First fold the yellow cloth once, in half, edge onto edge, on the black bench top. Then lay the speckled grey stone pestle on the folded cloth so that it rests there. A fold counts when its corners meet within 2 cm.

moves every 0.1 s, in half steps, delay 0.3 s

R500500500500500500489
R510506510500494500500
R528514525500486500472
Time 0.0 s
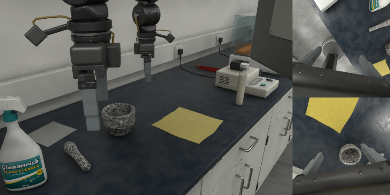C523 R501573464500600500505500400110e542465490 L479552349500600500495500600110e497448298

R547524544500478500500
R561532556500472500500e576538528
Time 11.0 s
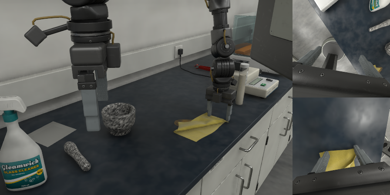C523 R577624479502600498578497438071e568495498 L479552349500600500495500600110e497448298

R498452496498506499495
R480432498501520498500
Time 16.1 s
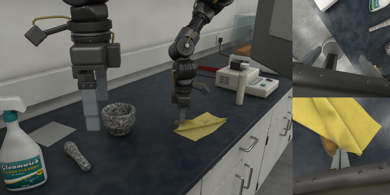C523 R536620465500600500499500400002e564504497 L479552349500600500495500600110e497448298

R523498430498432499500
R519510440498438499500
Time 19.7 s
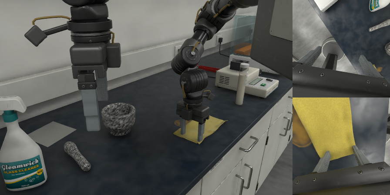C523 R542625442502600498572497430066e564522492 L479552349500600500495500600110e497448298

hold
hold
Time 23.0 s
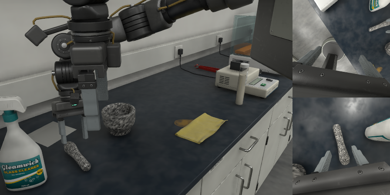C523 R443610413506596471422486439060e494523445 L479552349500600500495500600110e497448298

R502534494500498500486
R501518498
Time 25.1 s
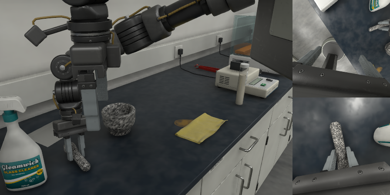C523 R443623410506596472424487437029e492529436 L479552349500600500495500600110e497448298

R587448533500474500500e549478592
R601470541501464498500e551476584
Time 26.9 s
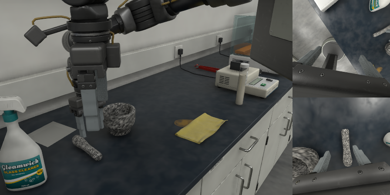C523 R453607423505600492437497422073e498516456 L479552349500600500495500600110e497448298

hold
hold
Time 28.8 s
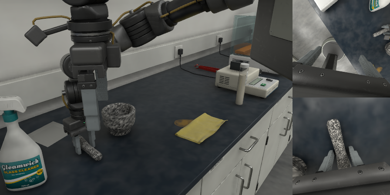C523 R447624423500600500430500429037e495526446 L479552349500600500495500600110e497448298

hold
hold
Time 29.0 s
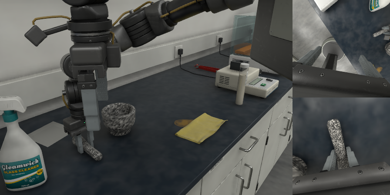C523 R447624423500600500430500429030e495525446 L479552349500600500495500600110e497448298

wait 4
R501478498
R504458498e499472519
R517438500
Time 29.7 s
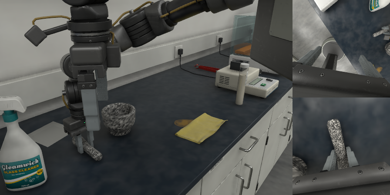C523 R448624423500600500430500429029e495525446 L479552349500600500495500600110e497448298

R540432499500496500500
R573440498500484500500
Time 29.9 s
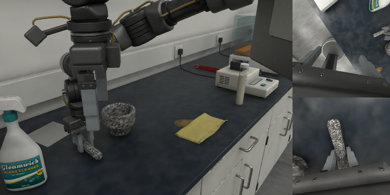C523 R448622423500600500430500429029e495525446 L479552349500600500495500600110e497448298

R600458498500470500500
R617478498501458498500
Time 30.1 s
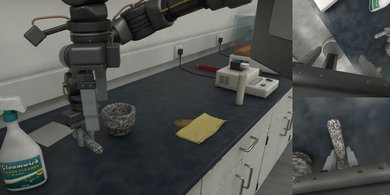C523 R450616423500600500430500428029e496521450 L479552349500600500495500600110e497448298

R618490501500452497500e548492557
R619498507500446497500e551490556
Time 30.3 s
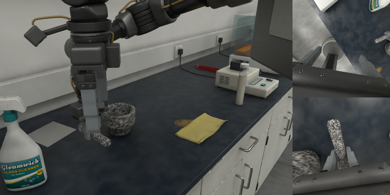C523 R458610423499600500435500424029e499518457 L479552349500600500495500600110e497448298

R620500518498440499500e558490557
R619500527498436499500
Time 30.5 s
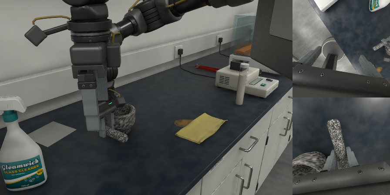C523 R470608423499600501448500414029e505517464 L479552349500600500495500600110e497448298

R617498535498434499500
R613498542500434500500
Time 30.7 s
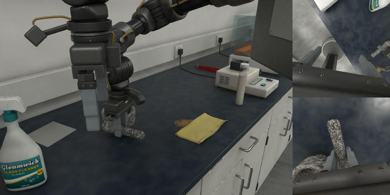C523 R482608424499600500466500406029e510516469 L479552349500600500495500600110e497448298

R609500547501434498500
R607500553501434498500
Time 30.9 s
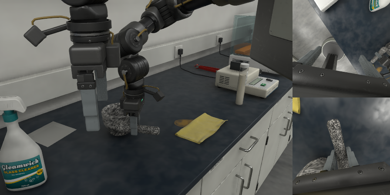C523 R494608427499600500489500401029e516516475 L479552349500600500495500600110e497448298

R605498556500436500500
R607498557500440500500
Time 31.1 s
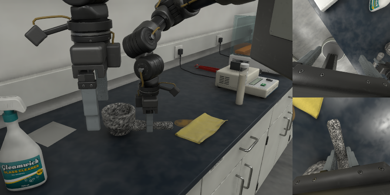C523 R505608431499600500512500401029e524514481 L479552349500600500495500600110e496448298

R607498557500444500500
R605500556500450500500
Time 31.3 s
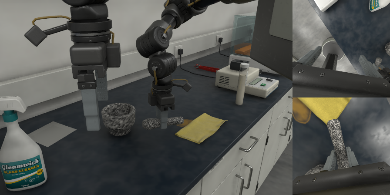C523 R516608437500600500535500406029e533513487 L479552349500600500495500600110e497448298

R602506557500458500500
R600520553498468499500
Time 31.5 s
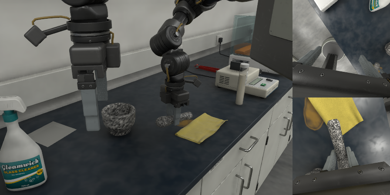C523 R527609443500600500554500416029e544509492 L479552349500600500495500600110e496448298

R588534549500480500500
R563548536
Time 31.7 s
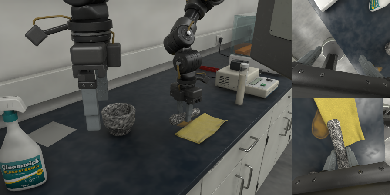C523 R537609449500600500567500426029e554504495 L479552349500600500495500600110e497448298

R536554521
R514548508
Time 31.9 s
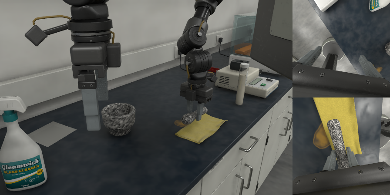C523 R547612454500600499574500433029e563498497 L479552349500600500495500600110e496448298

R504532501
R501514498
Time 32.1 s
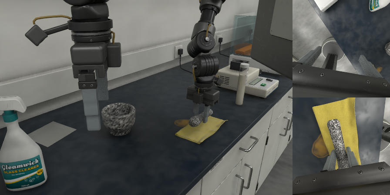C523 R553617458499600500576500435029e565497498 L479552349500600500495500600110e496448298

hold
hold
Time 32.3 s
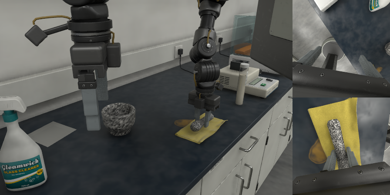C523 R554622458500600500576500435029e564500497 L479552349500600500495500600110e497448298

hold
R500500497500500500526
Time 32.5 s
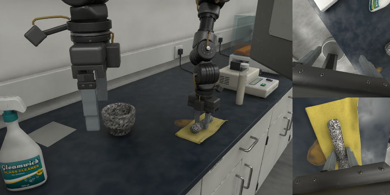C523 R554623458500600500576500435029e563502497 L479552349500600500495500600110e497448298

hold
hold
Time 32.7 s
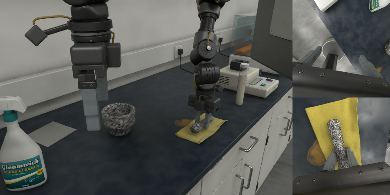C523 R554623458499600500576500435029e563502497 L479552349500600500495500600110e497448298

R500498500
hold
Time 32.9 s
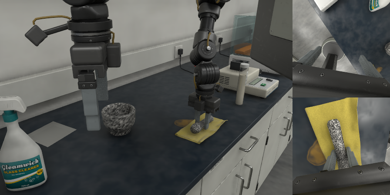C523 R554624458499600500576500435032e563502497 L479552349500600500495500600110e497448298

hold
R500496500500500500505
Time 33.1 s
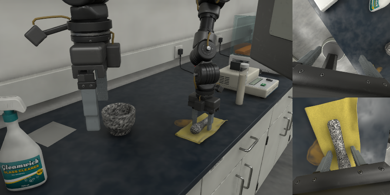C523 R554623458500600500576500435055e563502497 L479552349500600500495500600110e497448298

R500480500
R500460500500500500508
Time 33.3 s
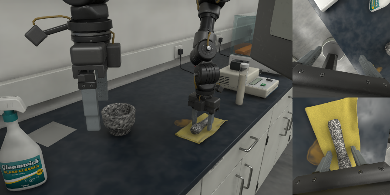C523 R554623458499600500576500435055e563502497 L479552349500600500495500600110e497448298

R500438500
R501420498500500500506
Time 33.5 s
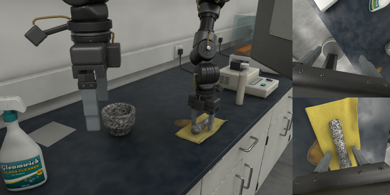C523 R554623458500600500576500435060e563502497 L479552349500600500495500600110e497448298

R501408498e549434504 Le500500500
R500408500e554438500
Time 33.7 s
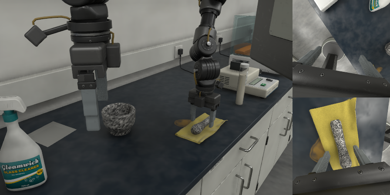C523 R554618458500600500576500435068e565499498 L479552349500600500495500600110e497448298

R500420500
R502438501
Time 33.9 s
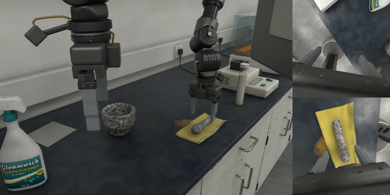C523 R554609458499600500576500435074e568493498 L479552349500600500495500600110e497448298

R500464500
hold
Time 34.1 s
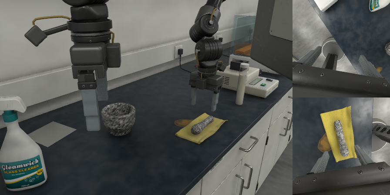C523 R554600458499600500576500435074e574486498 L479552349500600500495500600110e497448298

hold
R500500500
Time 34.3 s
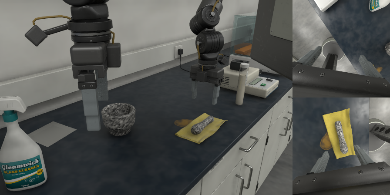C523 R554594458499600500576500435074e578482498 L479552349500600500495500600110e497448298

hold
hold
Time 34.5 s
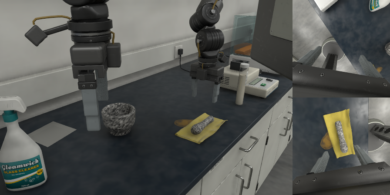C523 R554593458499600500576500435074e579480498 L479552349500600500495500600110e497448298

hold
hold
hold
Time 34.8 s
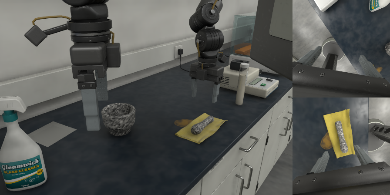C523 R554593458500600500576500435074e579480498 L479552349500600500495500600110e497448298

hold
hold
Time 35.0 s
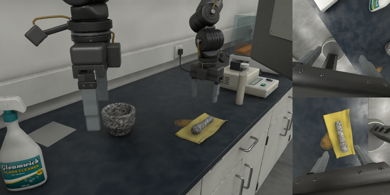C523 R554593458500600500576500435074e579480498 L479552349500600500495500600110e497448298

hold
hold
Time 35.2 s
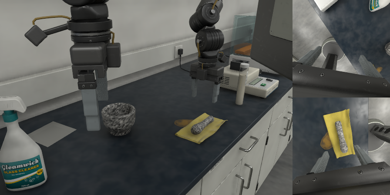C523 R554593458500600500576500435074e579480498 L479552349500600500495500600110e497448298

hold
hold
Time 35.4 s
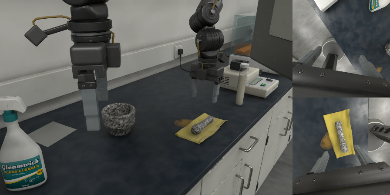C523 R554593458500600500576500435074e579480498 L479552349500600500495500600110e497448298

hold
hold
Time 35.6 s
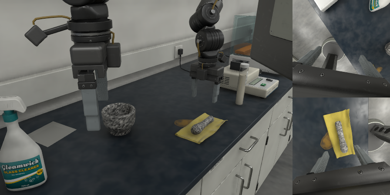C523 R554593458500600500576500435074e579480498 L479552349500600500495500600110e497448298

done
